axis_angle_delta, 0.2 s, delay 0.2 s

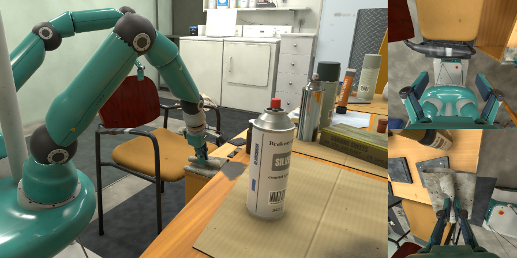R 483 -378 642, 34 2 -94, -94 -5 -34, 8. L 527 -8 878, 0 0 -100, 0 -100 0, 96. Camera -330 -864 1087, 79 51 -33, 55 -84 1

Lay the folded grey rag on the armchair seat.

right position: -0.8 0.0 1.2; rotation: 0.03 1.00 0.07 0.1; gripper: 5.0
